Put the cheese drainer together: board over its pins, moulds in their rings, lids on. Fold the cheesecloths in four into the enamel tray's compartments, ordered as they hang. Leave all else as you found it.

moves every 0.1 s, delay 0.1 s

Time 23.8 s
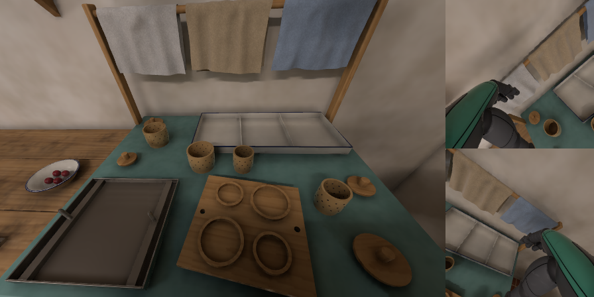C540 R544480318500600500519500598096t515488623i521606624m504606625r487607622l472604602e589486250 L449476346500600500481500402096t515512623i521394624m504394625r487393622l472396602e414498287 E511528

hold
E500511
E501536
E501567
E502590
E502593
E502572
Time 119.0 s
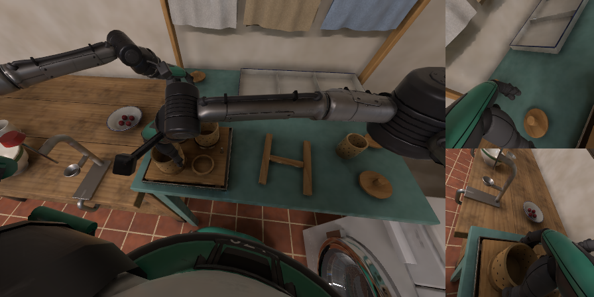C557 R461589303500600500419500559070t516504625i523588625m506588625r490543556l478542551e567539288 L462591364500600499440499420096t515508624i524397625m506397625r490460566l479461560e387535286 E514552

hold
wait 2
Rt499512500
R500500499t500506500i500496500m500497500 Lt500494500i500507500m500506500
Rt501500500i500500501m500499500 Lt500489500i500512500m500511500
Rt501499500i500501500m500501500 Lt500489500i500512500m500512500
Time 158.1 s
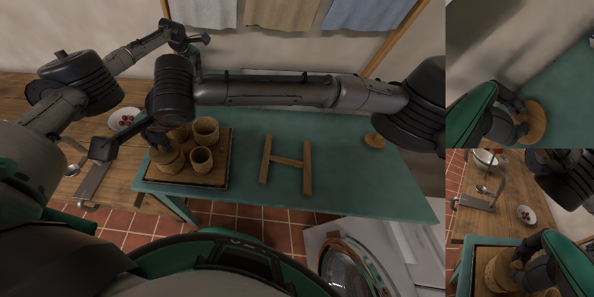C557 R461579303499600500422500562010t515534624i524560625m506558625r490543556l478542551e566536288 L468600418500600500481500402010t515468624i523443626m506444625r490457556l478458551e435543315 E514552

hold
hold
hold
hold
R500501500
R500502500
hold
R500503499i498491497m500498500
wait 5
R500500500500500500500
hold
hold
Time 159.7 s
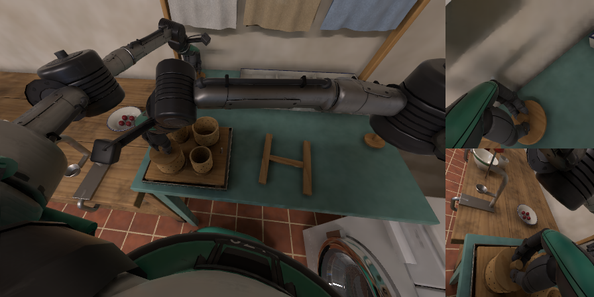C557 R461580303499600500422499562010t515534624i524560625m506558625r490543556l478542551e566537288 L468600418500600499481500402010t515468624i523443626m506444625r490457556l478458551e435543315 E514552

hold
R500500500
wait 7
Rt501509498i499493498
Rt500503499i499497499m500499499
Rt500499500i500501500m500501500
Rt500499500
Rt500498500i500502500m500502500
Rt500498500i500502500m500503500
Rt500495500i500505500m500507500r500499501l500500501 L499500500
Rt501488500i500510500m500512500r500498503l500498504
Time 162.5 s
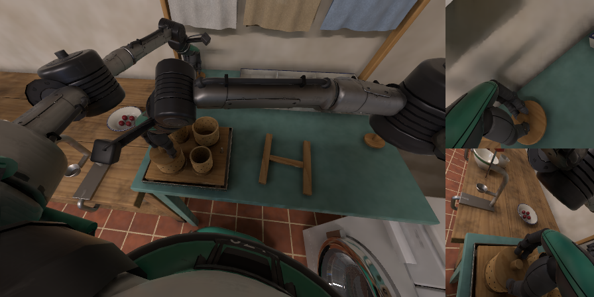C557 R461580303500600500422500562043t515518624i524575626m506576625r490540566l479540559e566537288 L468599418500600499481499402010t514468625i523443626m506444625r490457556l478458551e435543315 E514552

R502486499 L500489495
R506483500t500499500 L500487492
R514484501500501500500 L500487487500501500500
R523486503500502500500 L501487484500502500500
R533491504500503500500 L501488479500503501500
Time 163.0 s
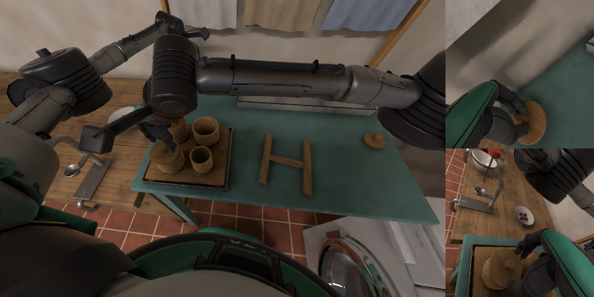C557 R464574303500600500422500563042t515518624i524575626m507576625r490540566l478539560e569534288 L468594415500600500481500402010t514468625i523443626m506444625r490457556l478458551e429542314 E514552

R541494506500504500500 L501488474500504500500
R546498506500504499500e541499484 L500488471500505500500
R548499506500504499500e542498481 L500487470499505500500
R549500506500504499500 L500487470499505500500
R549500508499505499500 L500489471499505500500
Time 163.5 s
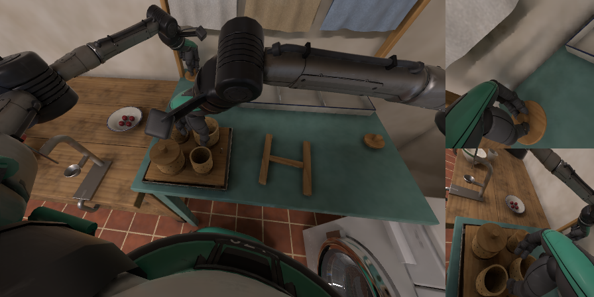C557 R484571306500600501426499567043t515518624i524575626m507576625r490540566l478539560e587534281 L468588402499600501475501403010t514468625i523443626m506444625r490457556l478458551e414541308 E514552

R549499509499505499500 L500487471499505500500
R549499508500504499500 L500487471499505500500e479492487
R549500507500504500500 L500487470499505500500
R549501507500505500500 L501488470499506500500
R549502507499505499500 L504490470499506500500
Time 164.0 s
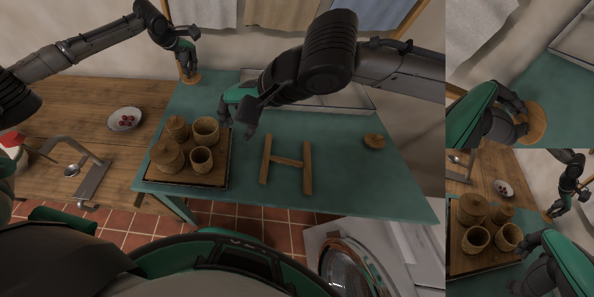C557 R509571310500600501432500573043t515518624i524575626m507576625r490540566l478539560e606535266 L468582387499600501467500406010t514468625i523443626m506444625r490457556l478458551e402538302 E514552

R549501507500505499500e525497465 L505492472499507500500
R549503506500506499500e523497463 L506492473500507500500
R550505506500506500500e521498462 L507493473500508500500
R550506506499506500500 L508492473499508499500
R550506506499506500500 L509494473499508500500
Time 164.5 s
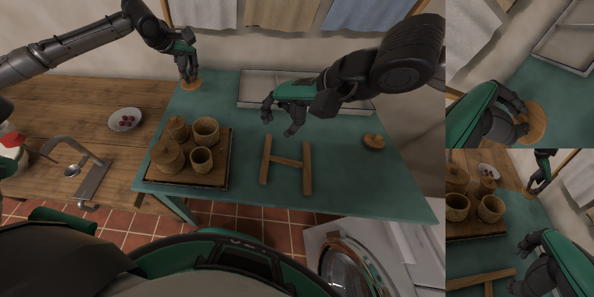C557 R534572314500600501439500579043t515518624i524575626m507576625r490540566l478539560e619535248 L470578373499600501456500410010t514468625i523443626m506444625r490457556l478458551e395537296 E514552

R549504507500507499500 L508492474500508500500
R549505506500507499500 L508494473499508500500
R549505506500506500500 L508494474499508500500
R549504506500506500500 L509493474499508500500
R550504506500506500500 L509493474500508500500
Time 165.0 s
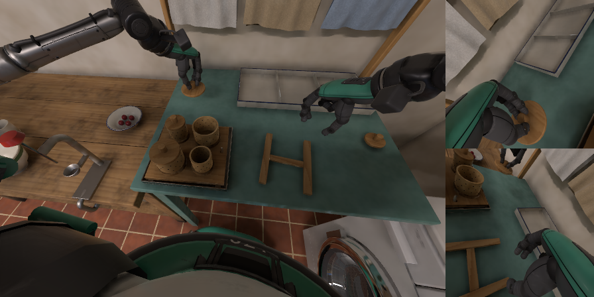C557 R559575317500600500448500586043t515518624i524575626m507576625r490540566l478539560e625534231 L475575360499600500444500417010t514468625i523443626m506444625r490457556l478458551e391536292 E514552

R550504506500507499500 L508494474500508500500
R551505506500507499500 L508494474499508500500e495494494
R550506506500506500500 L508494474499508500500t503487496i498509496
R550506507500506500500 L509494474499508500500
R549507508500506500500 L509497473499507500500
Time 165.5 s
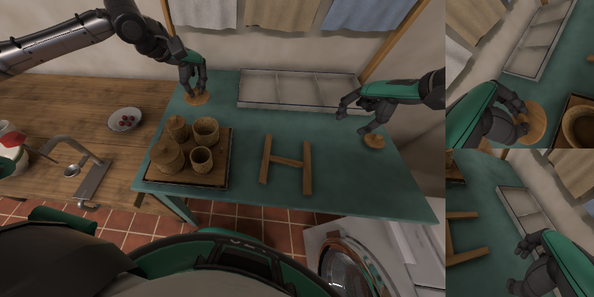C556 R584578320500600500458500591043t515518624i524575626m507576625r490540566l478539560e626534221 L479572347499600501433500426010t514468625i523443626m506444625r490457556l478458551e388534289 E514552

R549508508500507499500 L509497472500507500500
R548510507500507499500 L509499471500507500500
R544512505500506500500 L509501472500506500500
R540513505501505500500 L509503475499505500500
R531515505501504499500 L507505480499504500500
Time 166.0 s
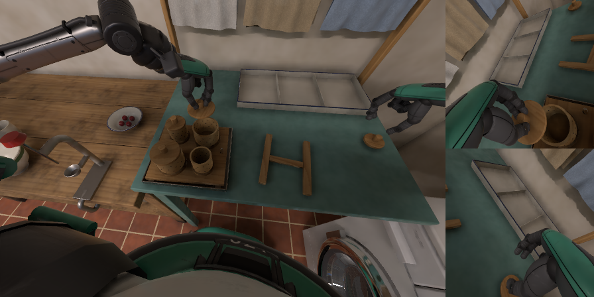C557 R608583323500600499468501595043t515518624i524575626m507576625r490540566l478539560e626534218 L483571333499600501424500435010t515468625i523443625m506444625r490457556l478458551e387534287 E514552

R523516504500503499500 L504508484499504500500
R512516502 L501510490
R506515501500501500500 L500510495
R501513500 L500508499
R500509500 L500506500
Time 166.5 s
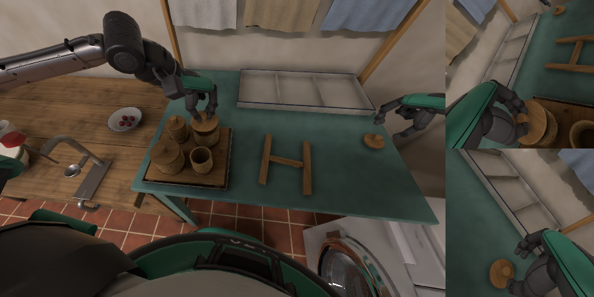C557 R618590325500600500472501596043t515518624i524575626m507576625r490540566l478539560e626536219 L485575326499600500421499439010t515468625i523443625m506444625r490457556l478458551e386535285 E514552

R499505499 L500504500
hold
R500500499
hold
hold
hold
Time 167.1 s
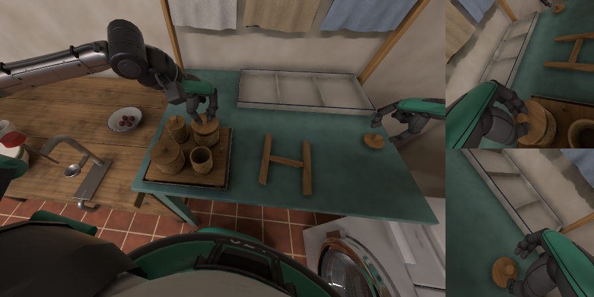C557 R618593325501600500473500596043t515518624i524575626m507576625r490540566l478539560e626536219 L485577326499600500421499439010t515468625i523443625m506444625r490457556l478458551e386535285 E514552

hold
L500500499
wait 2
L500500499t501487496
L500502499
L500503499
L500503499
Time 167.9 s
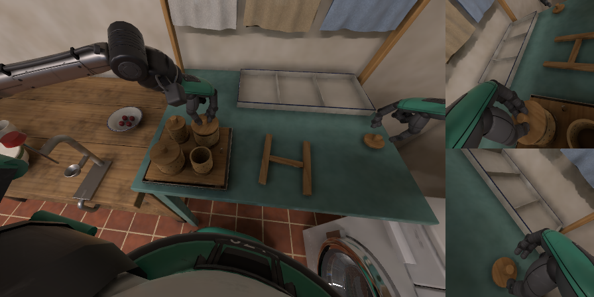C556 R618593325501600500473500596043t515518624i524575626m507576625r490540566l478539560e626536219 L485578325499600500421499439010t514468624i523443625m506444625r490457556l478458551e386535285 E514552

L500503499
L500503500
L500503500
L500503499
L500503499
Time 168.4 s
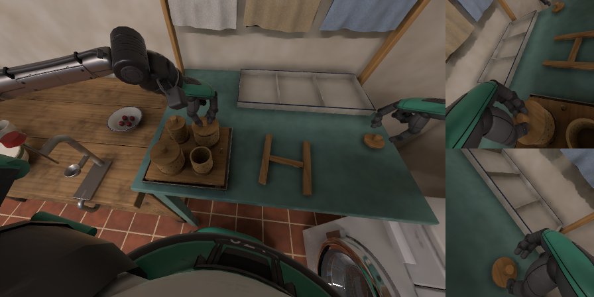C557 R618593325501600500473500596043t515518624i524575626m507576625r490540566l478539560e626536219 L486579325499600500421499439010t513468624i523443625m506444625r490457556l478458551e386536285 E514552

L500499500
L500499499
hold
hold
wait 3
L500501499t503487496i499508497
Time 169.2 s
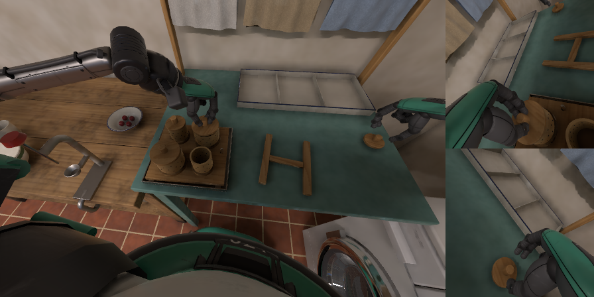C557 R618593325501600500473500596043t515518624i524575626m507576625r490540566l478539560e626536219 L486579325499600500421499439010t513468624i523443625m506444625r490457556l478458551e386536285 E514552

L500502499
L500503499
hold
L500501500
hold
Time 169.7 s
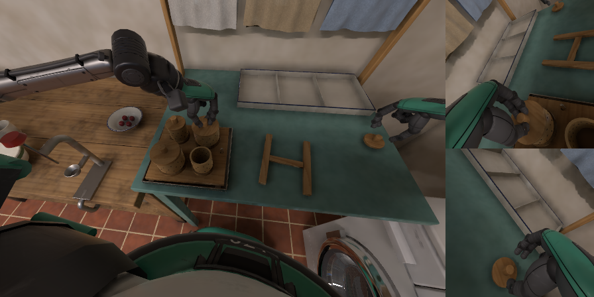C557 R618593325501600500473500596043t515518624i524575626m507576625r490540566l478539560e626536219 L486580325499600500421499439010t514468624i524443625m506444625r490457556l478458551e386536285 E514552

L500501500
L500502500
hold
hold
L500500500
hold
L500500500t504486496
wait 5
Lt502490497i499506498m500503498
Lt501497500i500502500m500501500
Lt500501500i500499500m500499500
Lt500501500i500499500m500499500
Lt500502500i499498500m500498500
Lt500502500i500497500m500497500
Lt501506500i500491500m500491500r500501502l500501501
Lt501510500i500487500m500486500r500501504l500501502
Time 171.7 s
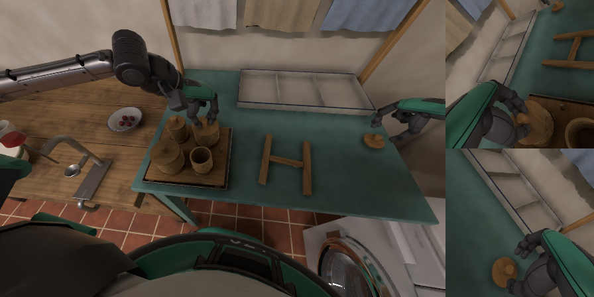C557 R618593325501600500473500596043t515518624i524575626m507576625r490540566l478539560e626536219 L485580325499600500421499439016t514471625i524440626m506441625r490457556l478458551e386536285 E514552

Lt501513500i500484500m500484500r500502507l501502506
Lt500508500l501501503
Lt500504500r500501503l501502505
Lr500500502l500501504
Lr500500502l501501503
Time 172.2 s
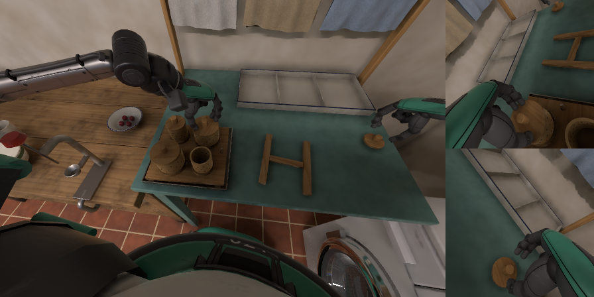C556 R618593325501600500473500596043t515518624i524575626m507576625r490540566l478539560e626536219 L486580325499600500421499439045t515483625i524423626m506424625r490460563l479461557e386536285 E514552

Lr500500502l500500502
Lr500500502
L500500500r500500502l500500501
R500501500 L500501500
hold
R500502500 L500500499
R500502500 L500498499
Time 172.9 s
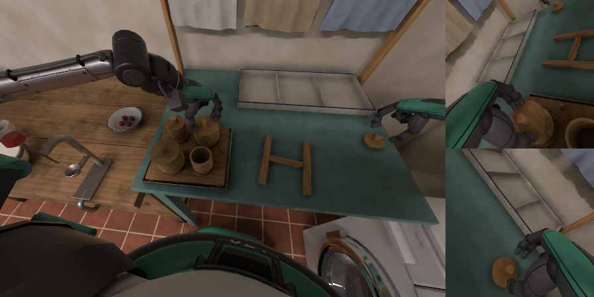C556 R619593325501600500473500596043t515518624i524575626m507576625r490540566l478539560e626536219 L486580325499600500421499439045t515484625i524423625m506423625r490460566l478461560e386536285 E514552

R500503499 L500494500
R500504499 L500489501
R500505500 L499485502
R500506500 L498482504500499500500
R500506499 L496480510500497500500
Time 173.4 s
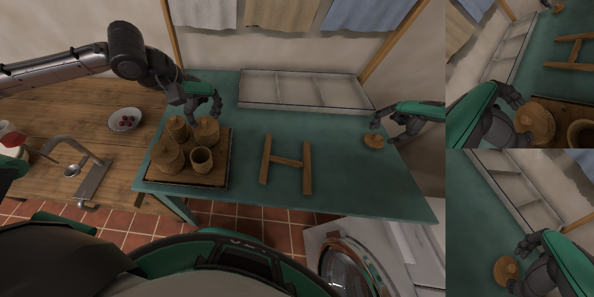C556 R619595325501600500473500596043t515518624i524575626m507576625r490540566l478539560e626537219 L485577325499600500421499439046t515484625i524423625m506423625r490460566l478461560e386535285 E514552

R500505499 L493481517500494500500
R500504500 L490482523500492499500
R500504501 L488484528500491499500
R500503501 L486486530500490500500
R500502500 L486487532500489500500
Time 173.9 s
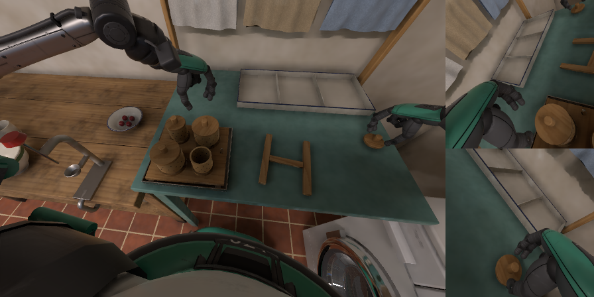C556 R619598325501600500473500596043t515518624i524575626m507576625r490540566l478539560e626537220 L482568334500600500428500431046t515484625i524423625m506423625r490460566l478461560e386533286 E514552

R500502500 L485488534501488500500
L486488535501488500500
R500502500 L487486535500487500500
R501502500 L489484535500486500500
R501502500 L489483535501486500500
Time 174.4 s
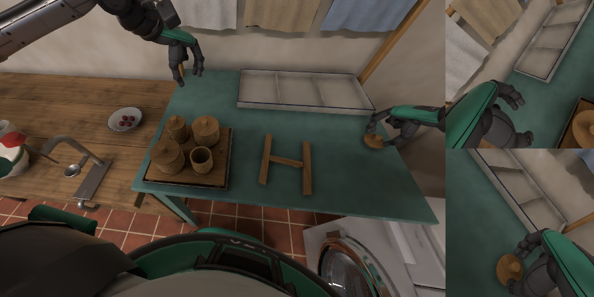C556 R619599325501600500473500596043t515518624i524575626m507576625r490540566l478539560e626538220 L475561352500600499443500418046t515484625i524423625m506423625r490460566l478461560e389533290 E514552

R500501500 L490484532501486500500e512494513
R500501500 L491485528501487500500e511493512
R500501499 L494487521500490500500
R500501499 L497492515500493501500
L499494509
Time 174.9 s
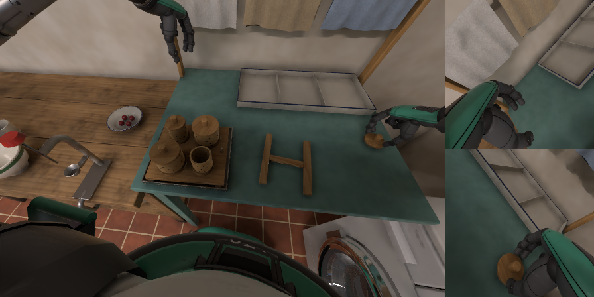C557 R619600325501600500473501596043t515518624i524575626m507576625r490540566l478539560e626538220 L470553366500600499463500407046t515484625i524423625m506423625r490460566l478461560e395530296 E514552

R499500500
L499499501501499500500
hold
hold
hold
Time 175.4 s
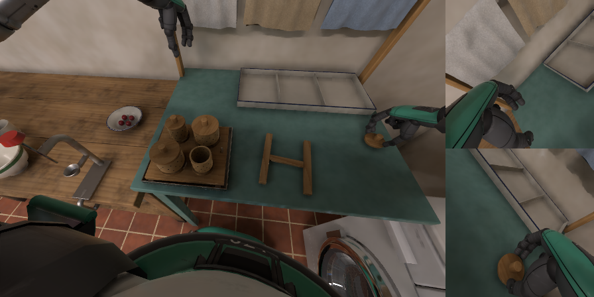C557 R619600325501600500473500596043t515518624i524575626m507576625r490540566l478539560e626538220 L470552369500600500467500406046t515484625i524423625m506423625r490460566l478461560e396530297 E514552

Rt500503500i500496500m500497500
Rt500505500i500495500m500495500
Ri500494500
Rt500504500i500494500m500495500
Rt500504500i500494500m500495500
Rt500504500i500494500m500495500
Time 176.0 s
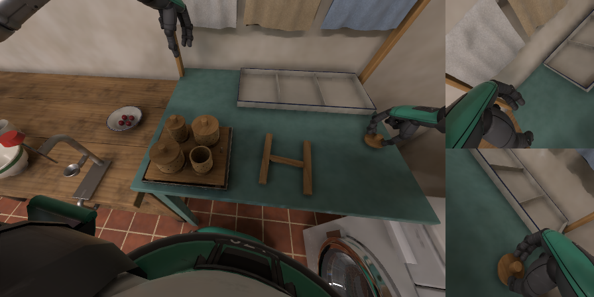C557 R619600325501600500473500596032t515523624i524569626m507570625r490540566l478539560e626538220 L470552369500600500467500406046t515484625i524423625m506423625r490460566l478461560e396530297 E514552

Rt500504500i500494500m500495500
Rt500504500i500494500m500495500
Rt500505500i500494500m500495500
Rt500505500i500494500m500495500
Rt500505500i500494500m500495500
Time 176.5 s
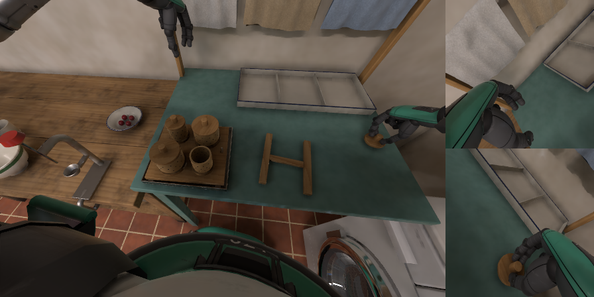C557 R619600325501600500473500596018t515528624i524560626m507563625r490540566l478539560e626538220 L470552369500600500467500406046t515484625i524423625m506423625r490460566l478461560e396530297 E514552

Rt500500499i500499499m500495500
Rt500499500m500495500
Rm500495500
Rm500495500
Rt501505499i499499500m499499499
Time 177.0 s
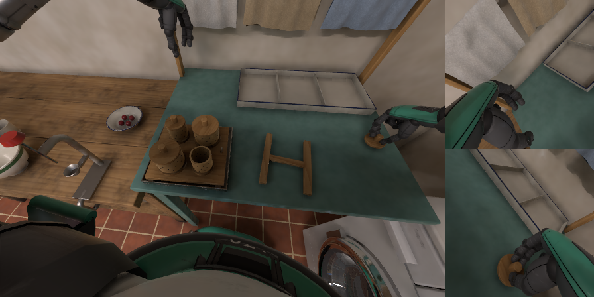C557 R619600325501600500473500596014t515528625i524558625m507556626r490540566l478539560e626538220 L470552369500600500467500406046t515484625i524423625m506423625r490460566l478461560e396530297 E514552

Rt501510497i499497499m499499498r500500498l501501498
Rt501509498r500500497
Rt500508498m500498499l501500497
Rt500508498i499495498m500497499r500500497l500500498
Ri499494498r500500497l500500498
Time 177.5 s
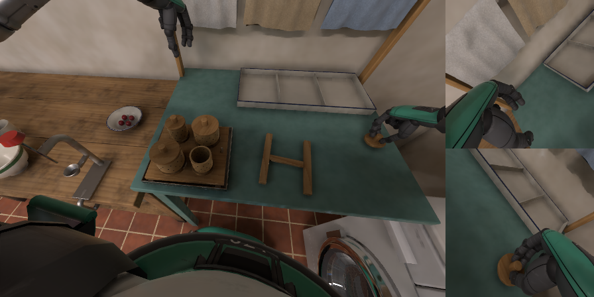C557 R619600325501600500473500596011t515531624i524558625m506555625r490540564l479540557e626538220 L470552369500600500467500406046t515484625i524423625m506423625r490460566l478461560e396530297 E514552

Rr500500497l501500498
Rr500500497l501501498
R500499500l500501498
R500496499r500501497l500500498
R499491499l500500498
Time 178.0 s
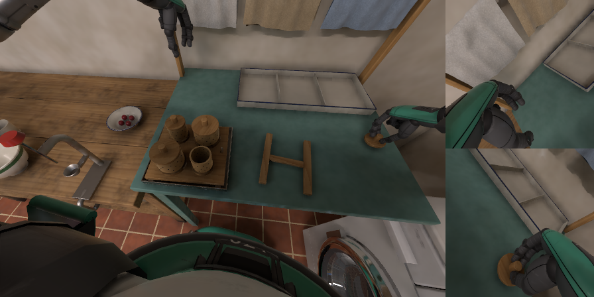C557 R619600325501600500473500596010t514531624i524558625m506555625r490540560l479540554e626538220 L470552369500600500467500406046t515484625i524423625m506423625r490460566l478461560e396530297 E514552

R497484498
R495479498
R491476497r499501499l500501499
R486476495500499500500
R478478494500498500500
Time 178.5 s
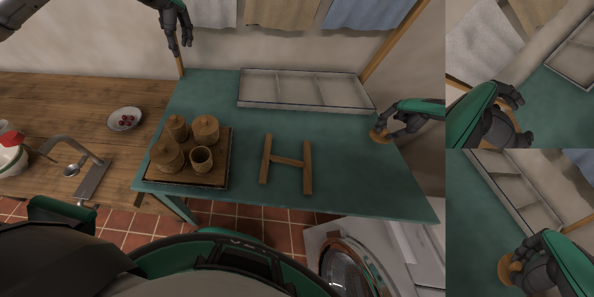C557 R617592324501600500473500596010t514531624i524558625m506555625r490541557l479541552e626536218 L470552369500600500467500406046t515484625i524423625m506423625r490460566l478461560e396530297 E514552

R470483493500497500500r500501499l500501499
R461488492499496500500
R455490490499496501500
R452491490500496501500t501510498r500501499
R452492490500495500500t501511497i499493498m500496498e500496503
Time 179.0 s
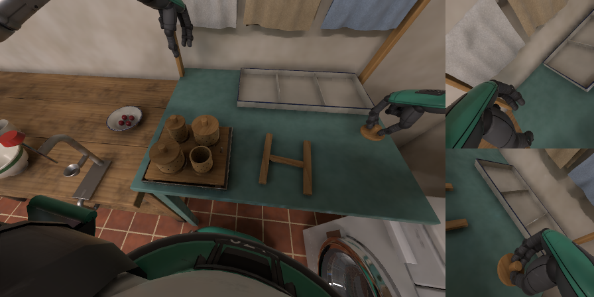C557 R600584320501600500468501595010t514531624i524558625m506555625r490542556l478542551e626534216 L470552369500600500467500406046t515484625i524423625m506423625r490460566l478461560e396530297 E514552

R452492490500495500500t502512497r500501500
R452492490500495501500
R450493490500495501500
R450491490500495500500i498492497
R449490491500495500500
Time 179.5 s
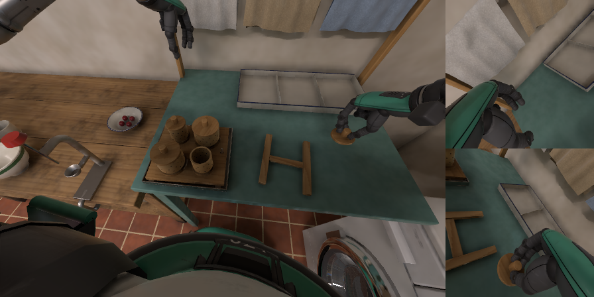C556 R579581316500600500461500592010t514532624i524558625m506554625r490543556l478542551e626535219 L470553369500600500467500406046t515484625i524423625m506423625r490460566l478461560e396530298 E514552

R449490491499495501500
R449490491499495501500
R449491490500495500500t501509497i498493497m500497499
R449492489500495500500t501508498i498494498m500498500e492502534
R450493489500495501500e489501536
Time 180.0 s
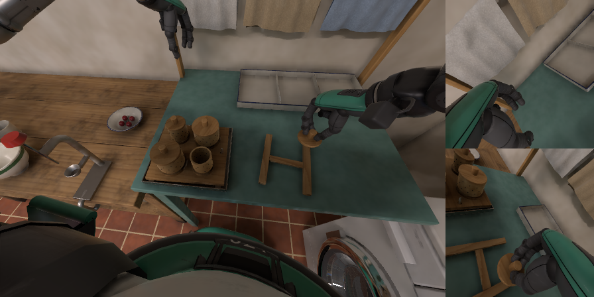C556 R551576310500600500453501588010t514532624i524557625m506554625r490543556l478542551e624537232 L470552369500600500467500406046t515484625i524423625m506423625r490460566l478461560e396530297 E514552

R451494489500495501500m500498499e487502537
R452494489500496500500t501508498e483503539
R451494490500496500500e479502542
R449495491500495500500
R448496491500495501500
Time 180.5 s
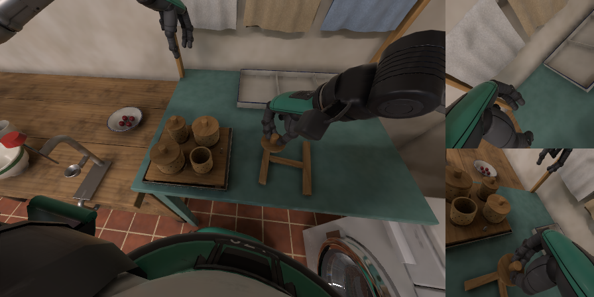C556 R526573305500600500446500584010t514531624i523558625m506554625r490543556l478542551e617538252 L470552369500600500467500406046t515484625i524423625m506423625r490460566l478461560e396530297 E514552

R448495493500496501500
R449496494500497500500
R450498496
R453500497501498500500e460496532
R457502497
